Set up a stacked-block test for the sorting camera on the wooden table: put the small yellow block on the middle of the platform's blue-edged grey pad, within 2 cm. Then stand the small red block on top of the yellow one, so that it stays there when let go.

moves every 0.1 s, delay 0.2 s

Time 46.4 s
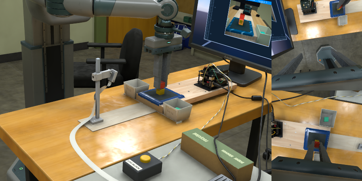C523 R527625556500600500422500437020e442556566 L527576641500600500422500437128e573531708

hold
R498501501
hold
R497501500
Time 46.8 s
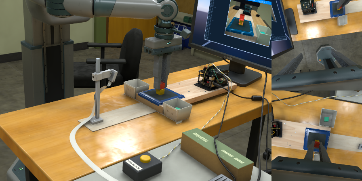C523 R527626556500600500422500437020e442556566 L527576641500600500422500437128e573531708

R497502500
R498499500
hold
hold
hold
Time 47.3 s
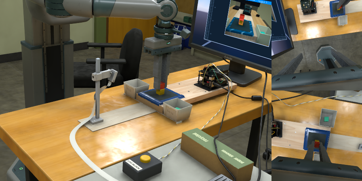C523 R527626556500600499423500437020e441556566 L527576641500600500422500437128e573531708

hold
hold
R498499501500500500530
hold
hold
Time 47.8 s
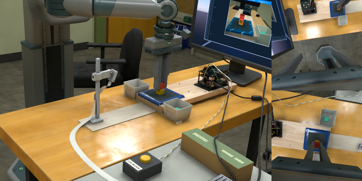C523 R527626556500600500423500437020e441556566 L527576641500600500422500437128e573531708

hold
R498499500500500500509
R498497500
R498494500500501500508
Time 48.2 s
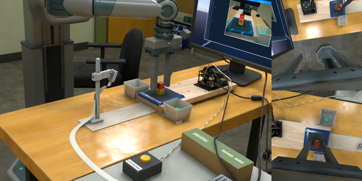C523 R526626556500600500422500437059e441556566 L527576641500600500422500437128e573531708

R499487501
R498481501500500499509
R497473501
R495467501500500500509
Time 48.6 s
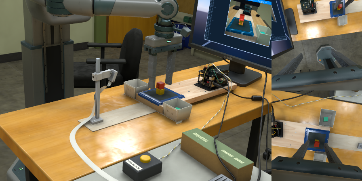C523 R527623556500600500422499437076e442555566 L527576641500600500422500437128e573531708

R492461503
R488457505500500500508
R481456508
R473457509500500500509
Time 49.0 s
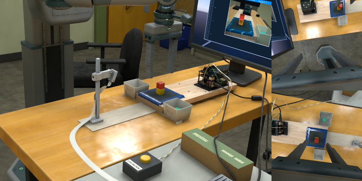C523 R525612557500600500422500437093e440550565 L527576641500600500422500437128e573531708

R465461511
R459466512501500500509
R454471512
R451476513501500501508
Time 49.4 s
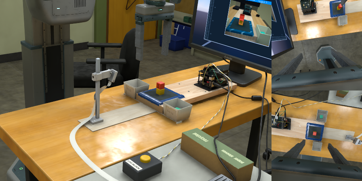C523 R517599560501600499422500437111e433542560 L527576641500600500422500437128e573531708

R450482512
R450486512501500501509
R452490511
R455492510
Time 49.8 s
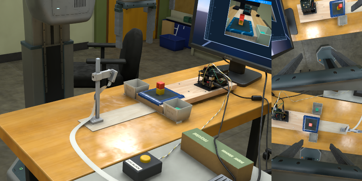C523 R501591564501600499422500437128e419538554 L527576641500600500422500437128e573531708

R460494509
R465496508
R472498507
R480499505
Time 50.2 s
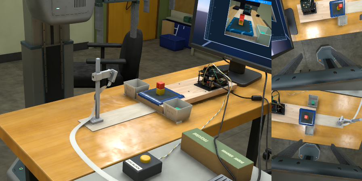C523 R487588567501600499422500437128e406537549 L527576641500600500422500437128e573531708

R488500503
hold
hold
R498499501
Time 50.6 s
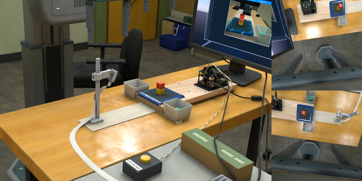C523 R480588568500600500422500437128e400538547 L527576641500600500422500437128e573531708

hold
hold
R499499501
hold
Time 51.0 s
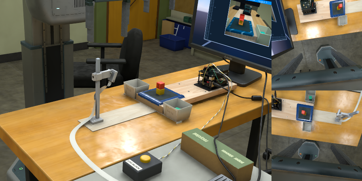C523 R480588568500600500422500437128e399538547 L527576641500600500422500437128e573531708

hold
hold
hold
hold
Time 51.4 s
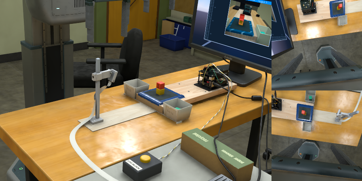C523 R480588568500600500422500437128e399538547 L527576641500600500422500437128e573531708

done
